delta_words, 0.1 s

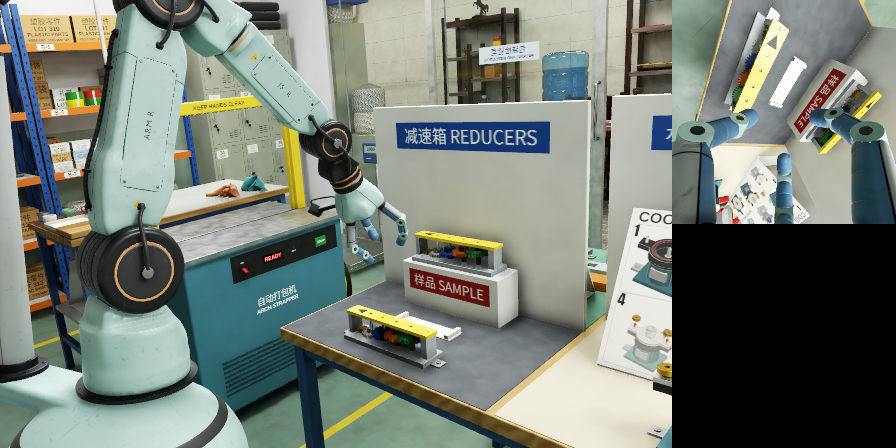R 58 324 1071, 34 89 31, 65 -46 61, 64, tips 0 -40 146, 34 20 146, -34 20 146. Base. Camera 553, -2 25 97, 100 9 0

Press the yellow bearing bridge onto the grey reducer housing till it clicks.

done
